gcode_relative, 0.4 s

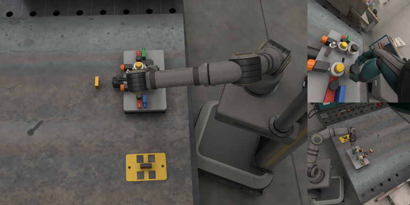R 435 202 105, 1 -1 -100, -11 -99 1, 36, tips 13 15 105, 20 64 106, 6 63 106. Base. Camera 216 764 1215, 14 -40 -91, -93 -36 1

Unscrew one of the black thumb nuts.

G91 G1 X-0.1 Y0.7 Z-0.2 A0.1 B0.3 C-9.0 S35.8
